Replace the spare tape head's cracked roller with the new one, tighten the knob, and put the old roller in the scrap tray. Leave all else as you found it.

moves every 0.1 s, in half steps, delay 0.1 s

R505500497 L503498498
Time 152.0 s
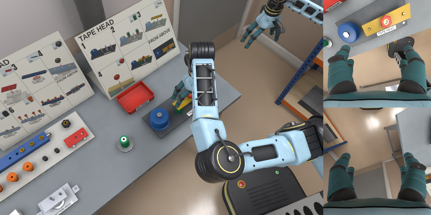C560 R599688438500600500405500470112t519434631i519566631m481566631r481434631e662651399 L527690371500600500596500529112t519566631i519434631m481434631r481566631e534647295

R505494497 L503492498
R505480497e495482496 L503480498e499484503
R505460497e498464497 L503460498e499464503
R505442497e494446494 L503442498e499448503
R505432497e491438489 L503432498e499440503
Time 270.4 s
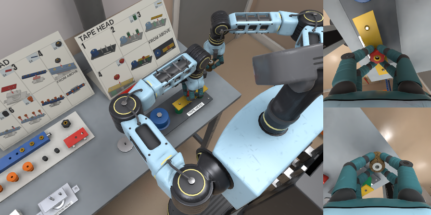C560 R552714429500600500600500496009t520488631i519514631m481513631r481488631e628657420 L528714389500600500475500597004t521506628i519486631m481495628r481513631e474657334

L497496497502572500500t497503501i500506498m500497501r500493498
L497496497500570498500t497504501i500505498m500495501r500495498
L497496497500570498500t496505502i500504499m500494502r500497499
L496496499500566500500t496506502i500504499m500492502
L496496499502550500500t495507503i500504499m500491503r500499500
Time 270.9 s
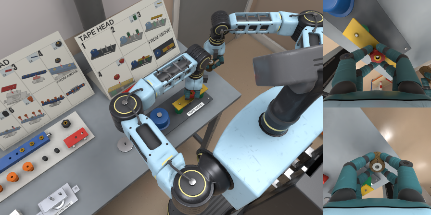C560 R552714428500600500600500496009t520488631i519514631m481513631r481488631e627657420 L529714389500600499518501598005t524504628i519483631m481498627r481511631e475657334

L494496499502532500500i500504499r500499500
L494496499502518499500t494509503m500489503
Li500504499r500499499
Lm500488503
Lr500499500
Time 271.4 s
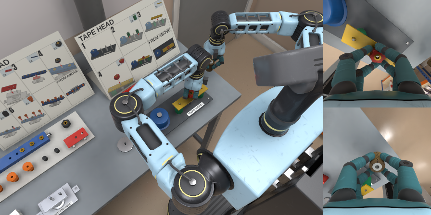C560 R552714428500600500600500496009t520488631i519514631m481513631r481488631e627657420 L529714389500600500530500595004t525502627i519482631m481500627r481513631e475657334

Lt494510503m500487504r500499500
Lt494512503i500502500m500485504r500501500
Lt494515504i500499500m500482504r500505500
Lt494518504i500497500m500479504r500508500
Lt494520504i500496500m500477504r500508500
L494494501t493523504m500473505r500508501
Lt493527504i500496501m500469505r500507501
Lt492530504i500495501m500466505r500507501
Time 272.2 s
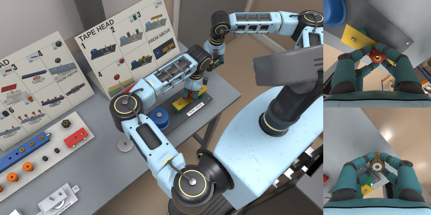C560 R552714429500600500600500496009t520488631i519514631m481513631r481488631e627657420 L529714389500600500530500595010t524507628i519481630m481498626r481518630e475657334

Lt496513502m500470503r500503501
Lt499497500i500500501m500497500r500499500
Lt501491500i500501500m500508500
Lm500513500
Lt501495500
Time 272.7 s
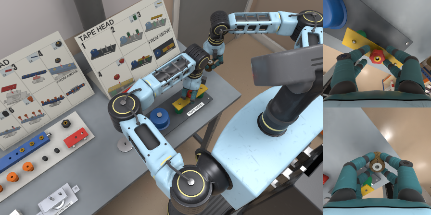C560 R551714428500600500600500496009t520488631i519514631m481513631r481488631e628657420 L528714389500600500532500595030t518524631i519478631m481472631r481522631e474657334

hold
L499500496500494500500t500499500
L499498496500466500500
L501498496500432500500
L500498498500404500500e502504500
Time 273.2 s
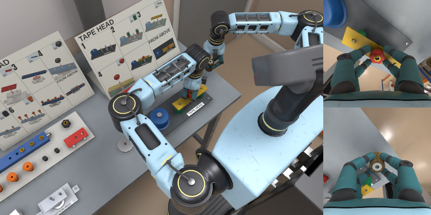C560 R551714429500600500600500496009t520488631i519514631m481513631r481488631e628657420 L528714389500600500524500597026t518521631i519478631m481479631r481522631e474657334

L500500498500390500500
L499500498500384500500
L499500496500388500500
L499498496500418500500e500502500
L501498496500452500500
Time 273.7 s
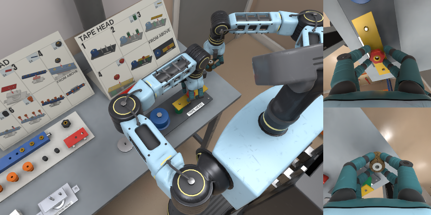C560 R552714429500600500600500496009t520488631i519514631m481513631r481488631e628657420 L528714389500600500454500589026t518521631i519478631m481479631r481521631e474658334

hold
hold
hold
hold
Lt500495500i500505500m500506500r500495500
hold
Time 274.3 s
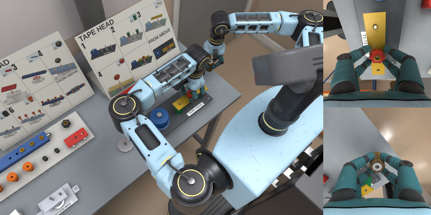C560 R552714429500600500600500496009t520488631i519514631m481513631r481488631e628657420 L528714389500600500442500581026t518521631i519478631m481479631r481521631e474658334

Lt500495500i500505500
Lt500495500i500505500m500506500r500495500
Lt500496500i500505500r500495500
Lt500499500i500501500m500502500r500499500
Lt500495498i500507498m500508497r500493498
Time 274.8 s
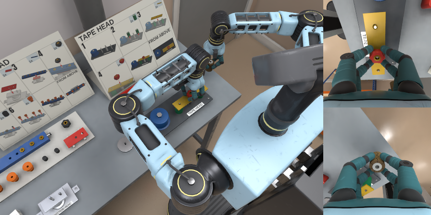C560 R552714429500600500600500496009t520488631i519514631m481513631r481488631e628657420 L528714389500600500442500582011t518514631i519486631m481487632r481514631e474658334

Lt500492496i500512495m500513494r500489495
L499500498500504500500t500493497m500512495
L499498498500526500500t500494498i500508497r500491497
L499498498500552500500
L499498498500570500500
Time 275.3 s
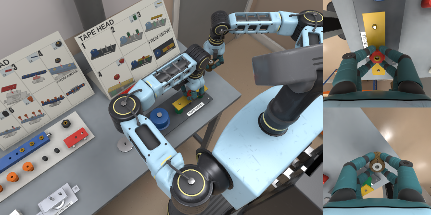C560 R552714429500600500600500496009t520488631i519514631m481513631r481488631e628657420 L528714389500600500447500585004t519510630i519490630m481490630r481511630e474658334

L499498498500578500500t500496499m500508497r500493497
L499498498500576500500
L499498498502572500500t499499500i500507497m500504498r500493497
L499498498502570500500t498501500i500507497m500501499r500494498
L497496497502568500500t497504501i500506498m500498500r500495498e498490500
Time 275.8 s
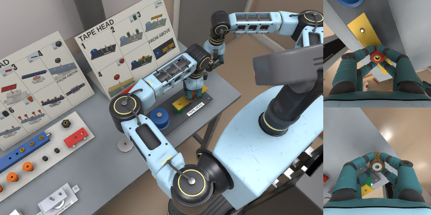C560 R552714429500600500600500496009t520488631i519514631m481513631r481488631e628657420 L528714389500600500492500600002t522505628i519486631m481496628r481513631e475658334

L497496497500570500500t497506502i500505498m500495501r500497499
L496496499500566500500i500505499m500493502r500498499
L496496499500552500500t495507503i500504499r500499500
Lm500490503
Lt494509503i500504499r500499500
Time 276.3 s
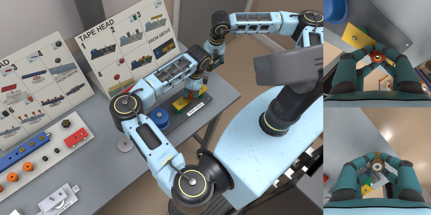C560 R552714428500600500600500496009t520488631i519514631m481513631r481488631e627657420 L529714389500600500529500596003t525503628i519483631m481500627r481513631e475657334

Lr500499500
hold
Lm500488504
Lr500500499
Lt494514504i500499500m500483504r500504500
Lt494523504i500491500m500473504r500513500
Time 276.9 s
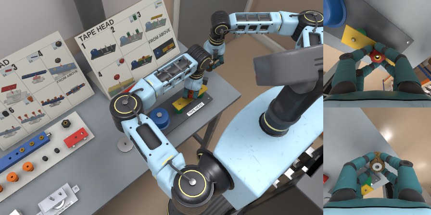C560 R552714428500600500600500496009t520488631i519514631m481513631r481488631e627657420 L529714389500600500532500595003t525502627i519483631m481501627r481515631e475657334

Lt494528504i500485500m500467504r500517500
Lt494531504i500484500m500464504r500517500
Lt496526501i500486500m500462503r500513500
Lt498509500i500494500m500483501r500506500
Lt499502500i500499500m500496500r500502500
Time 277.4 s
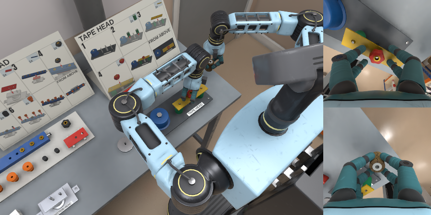C560 R551714429500600500600500496009t520488631i519514631m481513631r481488631e627657420 L528714389500600500534500594053t519535631i519466631m481463631r481533631e474656334

L503498497m500503500
Lt500498500m500504500
L499496498
L499480498
R495498495 L499460496
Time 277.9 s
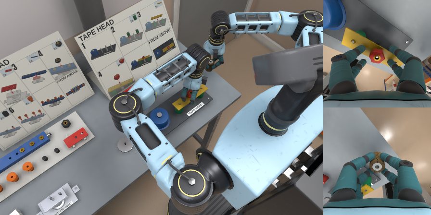C560 R552714429500600500600500496009t520488631i519514631m481513631r481488631e628657420 L528713389500600500535500594050t519533631i519467631m481466631r481533631e474656334

R480494489 L500432492
R459490480 L500410484
R426482466 L499398463500494500500
R398476453 L499398436500486500500e473454477
R377472444 L498416405500478500500e461458464
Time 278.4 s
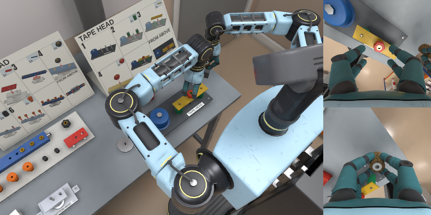C560 R543712425500600500600500496009t520488631i519514631m481513631r481488631e619657423 L528698385500600501532499595050t519533631i519467631m481466631r481533631e472650333

R366470440 L497438382498472500500
R363470437 L498458368498470500500
R363468437t499507497i500488495m500489495r500511495e353486486 L498468362498468500500
R363470437t499508497i500486495m500487495r500513495 L499474364498468500500
R363470437i500486494m500486494r500513494 L499476372496470499500
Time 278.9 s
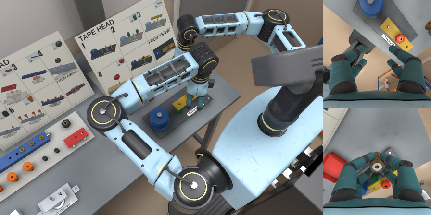C560 R516707414501600500600499496009t520488630i519513631m481512630r481488630e592657422 L528688362500600502513498599050t519533631i519467631m481466631r481533631e462645323

R363470437i500486494 L499482393496476501500
R363470437 L499486418496482501500
R363474437 L500492449
R366482440 L501496471498494500500
R391516450
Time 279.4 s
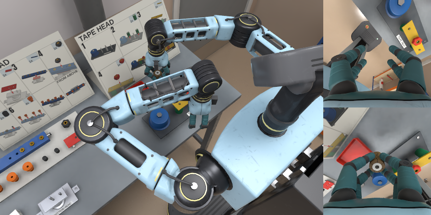C560 R489702402501600500600499496008t520488630i519513631m481512630r481488630e565653410 L527685347500600501502499600050t519533631i519467631m481466631r481533631e459643317

R422552463
R456572479
R481570492 L504500501
R496548499
R502526500
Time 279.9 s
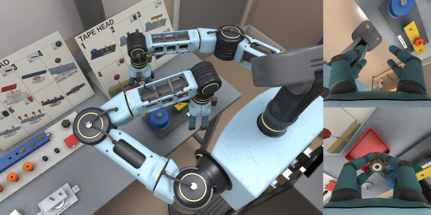C560 R479712398501600500600499496008t520488630i519513631m481512630r481488630e555657401 L527685346500600501501499600050t519533631i519467631m481466631r481533631e458643317

hold
Rt499505498i500491496m500491497r500508497
hold
hold
hold
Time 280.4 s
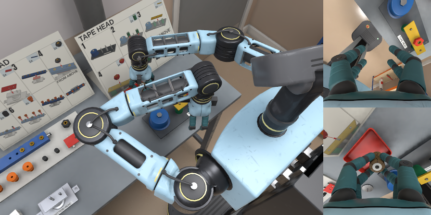C560 R479714398500600500600500496009t519488631i519513631m481512631r481488631e556657401 L527685346500600500501500600050t519533631i519467631m481466631r481533631e458643317

hold
R504498501 L506500499
R506498501
hold
hold
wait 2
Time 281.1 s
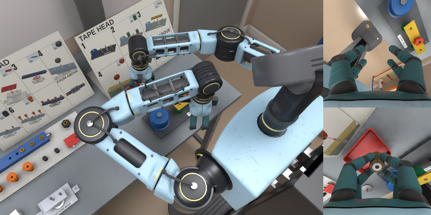C560 R479714398500600500600500496009t519488631i519513631m481512631r481488631e556657402 L528686346500600500501500600050t519533631i519467631m481466631r481533631e459643317

R502516500
R501532502
R501548502
R502552500 L502498500
R502550499500500500500
R502542499t499507498i500489496m500490496r500511496
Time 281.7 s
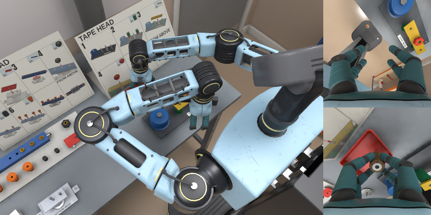C560 R479721399500600500600500496009t519488631i519513631m481512631r481488631e556661400 L528685346500600500501500600050t519533631i519467631m481466631r481533631e459643317

R504530499t499506497i500490496m500491496r500509496
hold
hold
Rt499506498
hold
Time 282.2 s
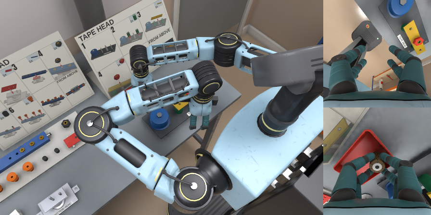C560 R479725398500600500600500496009t519488630i519513631m481512630r481488630e556663400 L528685347500600500501500600050t519533631i519467631m481466631r481533631e459643317

L502500499
Rt500504499i500493498m500493498r500507498
Rt500502499i500498499m500498499r500502499
Rt500499500i500501500m500501500r500499500
Rt500497500i500503500m500503500r500497500
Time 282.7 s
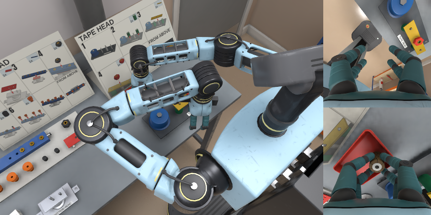C560 R479725398500600500600500496011t520487630i519514631m481513631r481486631e556663400 L528685346500600500501500600050t519533631i519467631m481466631r481533631e459643317

Rt500495500i500505500m500505500r500495500
Rt499488500i500511500m500512500r500489500
Rt499488500i500512500m500511500r500487500
Rt499493500i500507500m500508500r500492500
Rr500497500
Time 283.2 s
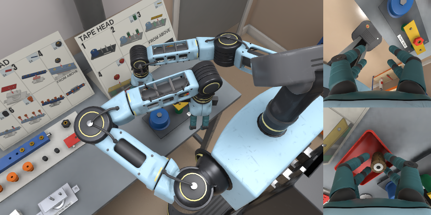C560 R479726399500600500600500496034t519474631i519525631m481524631r481474631e556663400 L528685347500600500501500600050t519533631i519467631m481466631r481533631e459643317

Rm500501500
R502494499
R502478499
R502454499
R502428499
R502408499
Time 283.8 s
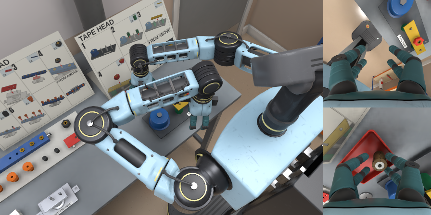C560 R479722399500600500600500496034t518475631i519525631m481525631r481474631e556660401 L528685347500600500501500600050t519533631i519467631m481466631r481533631e459643317

R506388493
R514374485
R528372468
R540380454
R545404449
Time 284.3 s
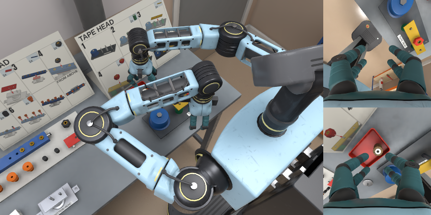C560 R481700396500600500600500496034t518475631i519525631m481525631r481475631e558650404 L528685347501600500501500600050t519533631i519467631m481466631r481533631e459643317

R542432454
R530460468
hold
hold
hold
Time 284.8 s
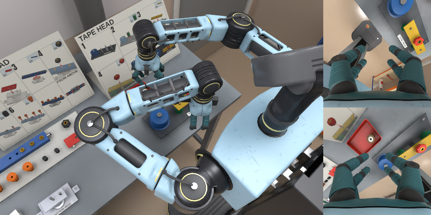C560 R487689389500600501600500496034t518475631i519525631m481525631r481475631e561647407 L528685347500600500501500600050t519533631i519467631m481466631r481533631e459643317

hold
hold
hold
hold
hold
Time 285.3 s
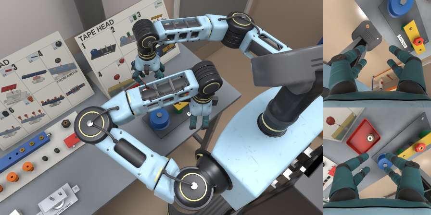C560 R487689389500600500600500496034t518475631i519525631m481525631r481475631e561647406 L528685347500600500501500600050t519533631i519467631m481466631r481533631e459643317

hold
hold
hold
hold
hold
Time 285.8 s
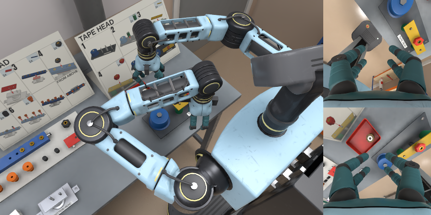C560 R487689389500600500600500496034t518475631i519525631m481525631r481475631e561647406 L528685347500600500501500600050t519533631i519467631m481466631r481533631e459643317

done
